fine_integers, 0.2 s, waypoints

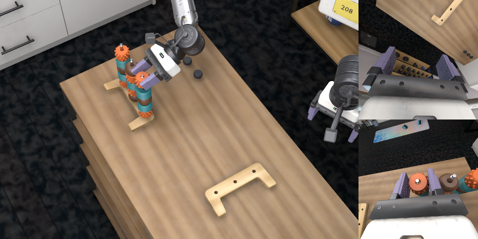R 565 -443 201, 82 -38 -42, -42 -91 0, 42. L 508 89 385, 0 0 -100, 0 -100 0, 94. Camera 1292 206 1516, -44 -31 -85, -58 81 0
56468,-44272,20115,24117,-5309,15364,4190,50799,8907,38488,-31414,-2,5,9400

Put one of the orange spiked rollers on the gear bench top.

56541,-44212,24914,24114,-5297,15372,2780,50800,8879,38491,-31415,-23,2,9400
